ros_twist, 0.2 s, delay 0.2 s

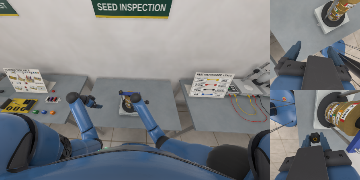R 440 15 1013, 12 -2 -99, 95 30 11, 34. L 440 347 1072, 33 -26 -91, -61 -79 0, 94. Base. Camera 103 5 1756, 58 4 -81, 6 -100 0

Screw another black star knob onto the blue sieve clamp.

right_twist: {linear: {x: 0.030, y: -0.014, z: 0.088}, angular: {x: -0.07, y: -0.08, z: 0.71}}
right_gripper: {position: 0.000}
left_twist: {linear: {x: 0.000, y: 0.000, z: 0.000}, angular: {x: 0.00, y: 0.00, z: 0.00}}
left_gripper: {position: 0.094}
cmd_vel: {linear: {x: 0.000, y: 0.000}, angular: {z: 0.00}}
